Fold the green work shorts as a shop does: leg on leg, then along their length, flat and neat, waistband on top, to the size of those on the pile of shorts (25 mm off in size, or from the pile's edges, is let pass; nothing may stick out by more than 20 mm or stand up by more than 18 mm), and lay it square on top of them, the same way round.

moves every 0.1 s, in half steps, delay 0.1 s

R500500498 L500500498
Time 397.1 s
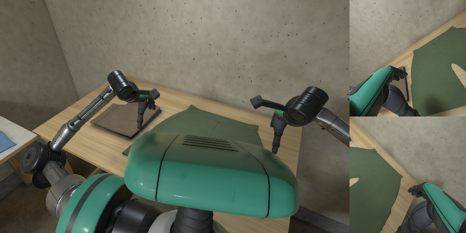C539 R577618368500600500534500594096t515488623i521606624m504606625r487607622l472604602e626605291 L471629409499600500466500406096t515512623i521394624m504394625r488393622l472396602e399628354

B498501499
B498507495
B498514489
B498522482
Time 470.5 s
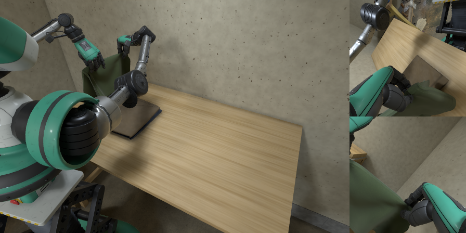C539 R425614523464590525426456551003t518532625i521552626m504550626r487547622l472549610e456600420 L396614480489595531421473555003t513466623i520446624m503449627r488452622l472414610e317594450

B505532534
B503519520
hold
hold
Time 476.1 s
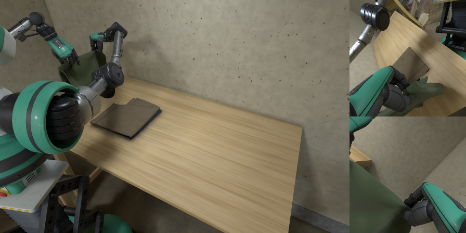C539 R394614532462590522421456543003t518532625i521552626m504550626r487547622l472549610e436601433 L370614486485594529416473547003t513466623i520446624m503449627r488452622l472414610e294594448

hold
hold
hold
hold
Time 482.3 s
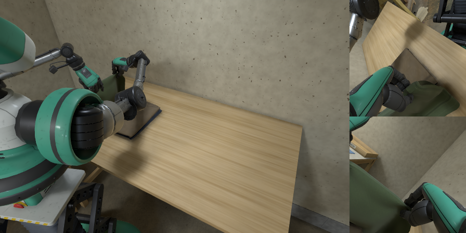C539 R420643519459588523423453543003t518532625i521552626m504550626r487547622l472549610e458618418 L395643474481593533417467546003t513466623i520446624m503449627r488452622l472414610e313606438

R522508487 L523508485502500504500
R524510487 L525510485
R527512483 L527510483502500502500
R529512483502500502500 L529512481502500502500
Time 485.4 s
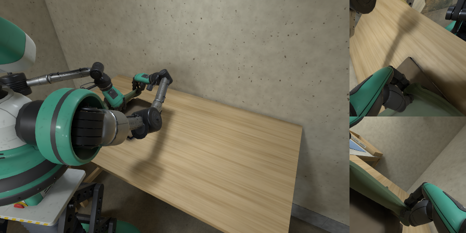C539 R447659504456586525424449542003t518533625i521552626m504550626r487547622l472549610e472632404 L423659458471588538421455543003t513466623i520446624m503449627r488452622l472414610e339611439

R527520485502500502500 L527518483502500504500
R529522485 L529522481502500504500
R531522485500500502500 L529522481
R529520483502500504500 L527522483502500502500
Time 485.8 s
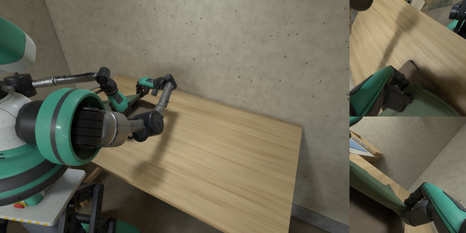C539 R452663501455585525425448541003t518533625i521552626m504550626r487547622l472549610e474634402 L428663455469587539423453543003t513466623i520446624m503449627r488452622l472414610e345612438

R527520485 L525520483502500502500
R527522485 L525520483502500502500
R524520487502500502500 L525520485502500502500e526494493
R522520487 L523518485502500502500e524486497
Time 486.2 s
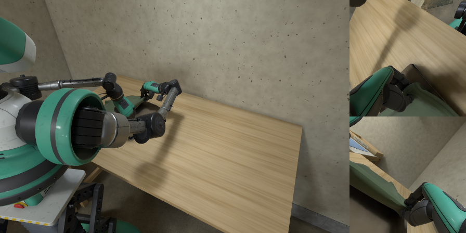C539 R457667498453584526426446541003t518533625i521552626m504550626r487547622l472549610e475634400 L433667453467586539423452542003t513466623i520446624m503449627r488452622l472414610e351613436

R520516489 L520514489e522488497
R518516491500500502500 L516514489e518496495
R514510492 L512510490502500500500
R508506496 L506506494
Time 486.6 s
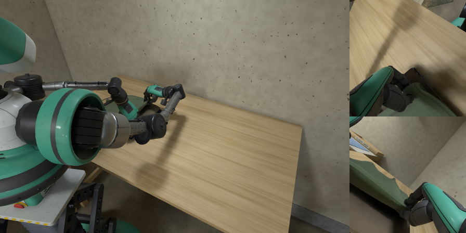C539 R462672496452583527427445540003t518533625i521552626m504550626r487547622l472549610e476634399 L438672450466585540424450542003t513466623i520446624m503449627r488452622l472414610e356611435

hold
hold
hold
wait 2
R504500498502498500500 L504502496
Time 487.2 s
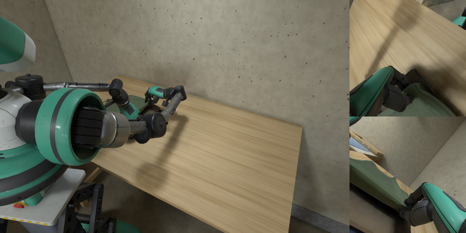C539 R463673495451583527427445540003t518533625i521552626m504550626r487547622l472549610e476634399 L439672449466585541424450542003t513466623i520446624m503449627r488452622l472414610e357612435

R506502496 L506506494500500502500
R510504494502500502500 L508508492
R512506494 L510508492502498502500
R512506494 L512506492
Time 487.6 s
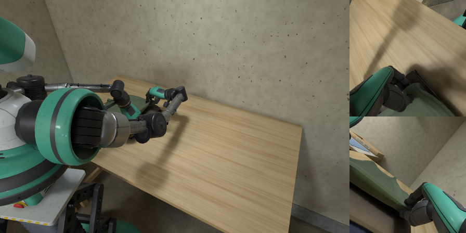C539 R464674494451582527428443540003t518533625i521552626m504550626r487547622l472549610e477633400 L440674449465584541425449542003t513466623i520446624m503449627r488452622l472414610e358612434

R512506494 L512506490500500502500
R514506492 L512508492
R514504492500500502500 L512506490
R512502494 L510504492
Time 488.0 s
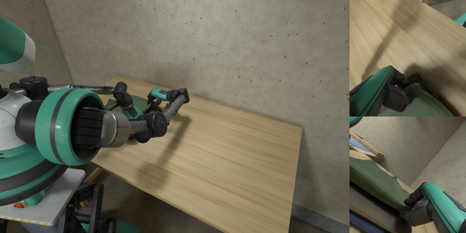C539 R466675493450582528428443539003t518532625i521552626m504550626r487547622l472549610e477633400 L442675448464584541425448541004t513466623i520446624m503449627r488452622l472414610e361612432

R510502496 L508504494
L506502496
R504498498
hold
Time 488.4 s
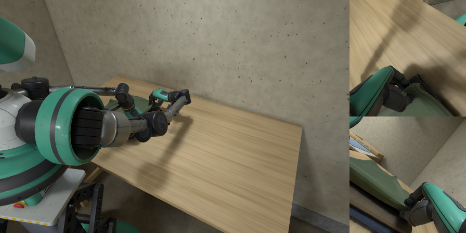C539 R468675492450582527428443539003t518532625i521552626m504550626r487547622l472549610e478632400 L444676447464584541425448541004t513466623i520446624m503449627r488452622l472414610e363613431

hold
Rt501535485i497479490 Lr500501499
R502498500t499524491i499489496m500498497r500507501l499505501 L500498498t504482493i500505498m501504496r499494500l500502500
R502496500t497501498i499508500m499514499r499518501l497519501 L500496498t502501500i501490501m501490499r499484501l500503500
Rt497487499i500521500m500526501r498529501l499524500 L500494498t502515501i501480501m501475500r499475500l500504500
R500496500t497483499i499521499m500520499r500518499l501521499 Lt502518502i500481501m501481499r500482500
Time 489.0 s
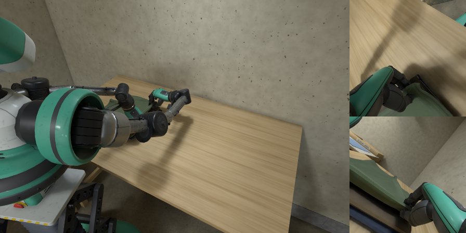C539 R468675492450582527428443539006t517533625i522554627m504555626r487555623l470555611e478632400 L444676447464584541425448541006t514466623i521443625m503445627r487445623l472416610e363613431

R500496500t499484500i499516498m500513499r502507498 L500496500t501516501i500486500m501487498r501492499l500503500
R500496498t500493500i499508499r502504499l502507499 Lt500506500i500495500m500495498r501494499l500503500
Rt500499500i500503500 L500498500
R502498498r500504500 L502498498t500499500
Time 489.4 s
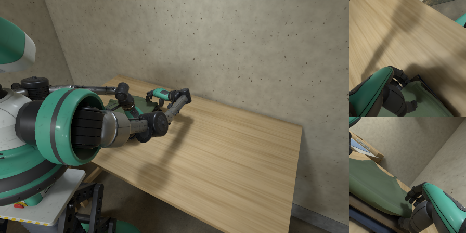C539 R469674492450582528428443540044t515516624i521575625m504576625r488573622l472577610e478632399 L444675446464584541425448541044t515483624i521424625m504425625r487427622l472420610e363612431

R504496498 L504496498i500499500
R506496496 L506496498
R506496496 L506496496
R506496494500500498500 L508496494500500498500i500501500
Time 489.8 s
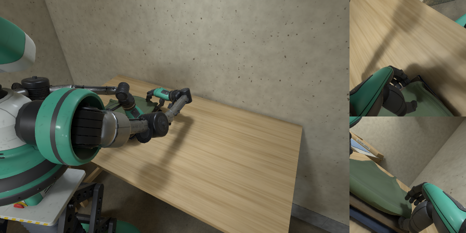C539 R469674492450582528428443540044t515517624i521577626m504576625r488577622l472579609e479632399 L445675446464584541425448541044t515483624i521423625m504424625r488423622l472421610e364612431

R508494494 L510494492498500496500
R512494492498500496500 L512492490496500494500
R516490491496500496500 L514490490496500492500
R516486491496500494500 L514484492494500490500
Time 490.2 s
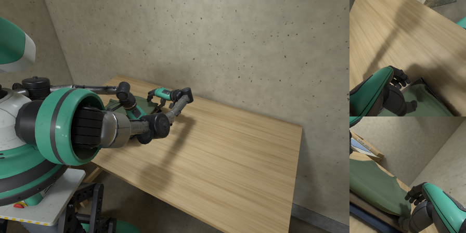C539 R471673491451583527427444540044t515517624i521577626m504577625r488577622l472579609e480633398 L447674445466585540424451542043t515483624i521424625m504424625r488423622l472421610e365612431

R514478490496500492500 L514478492494500488500
R512470492494500492500 L512472492492500486500
R508464494494500492500 L508466494491500484500e479486515
R504456498494500490500e520490489 L502456498489500482500e471472523
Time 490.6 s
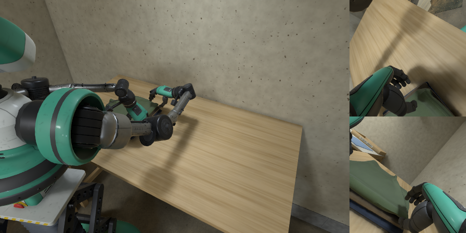C539 R475669489456586524424449542044t515517624i521577626m504577625r488577622l472579609e483633395 L451670443474590536420459544043t515483624i521424625m504424625r488423622l472421610e363612431

R502450498494500488500 L498450500489500482500e465468525
R498446500494500488500 L496448502489500480500e461472523
R494448502492500488500 L494450504489500480500e461472521
R494456504494500490500 L494456504489500484500
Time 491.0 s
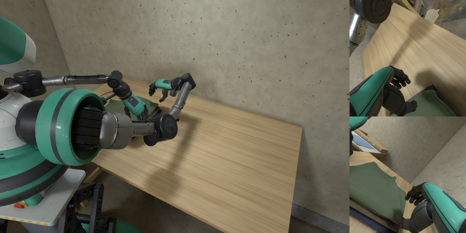C539 R476659488463591521421458544044t515517624i521577626m504577625r488577622l472579609e487631393 L451660442487595529415474546043t515483624i521424625m504424625r488423622l472421610e356607436

R494468502496500492500 L494470502490500488500
R498482500 L496484500
R500492500 L498494502
L500498500500500500500
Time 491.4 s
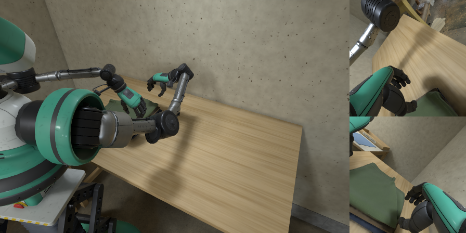C539 R475652489469593518418464545044t515517624i521577626m504577625r488577622l472579609e488628394 L450653443496597523413485547043t515483624i521424625m504424625r488423622l472421610e350605438

L500500500
Lt500497500i500502500m500502500r500503500l501501500
L492504500498500500500t500491500i500508500m500508500r500508500l501507500
L486508500494500498500t500488500i500511500m500511500r500512500l500510500
L482510501492500498500t500488500i500511500m500511500r500512500l500509499
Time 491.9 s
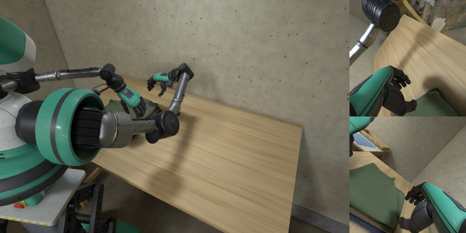C539 R475652489469593518418464545044t515517624i521577626m504577625r488577622l472579609e488628394 L450653443497597523413486548037t515479625i521427625m504426625r488426622l473423610e350605438

L480514501492500498500t500498500i500503500m500502500r500505500l500506499
L480516501492500498500t500492498i500504499m500502500r500505500l500507500
L480518501490498496500t499499500i500502500m500502500r500502500l500502500
L480520501490500496500t500497500i500504500m500505500r500503500l500504500
